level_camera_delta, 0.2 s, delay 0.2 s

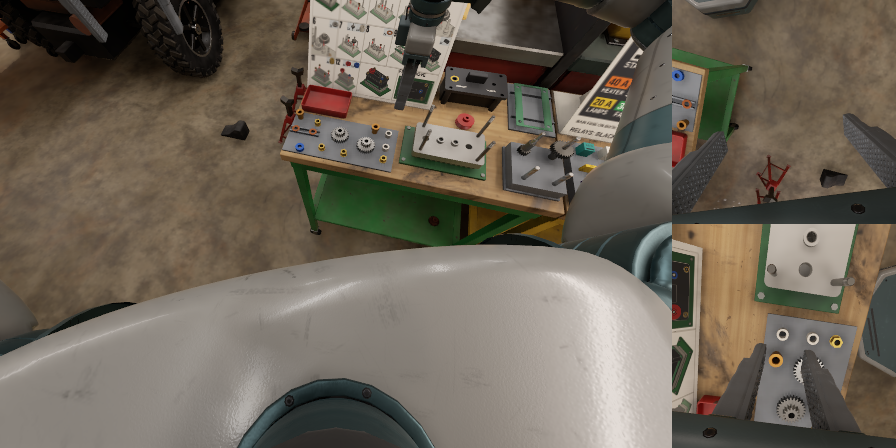R 166 415 502, 1 100 -1, -24 -1 -97, 40. L -368 259 489, 0 100 0, -98 0 -18, 128. Head -10 69. Camera 553, 0 93 36, 100 0 0

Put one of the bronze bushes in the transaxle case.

R459550513501500501500 L500500500500500500500
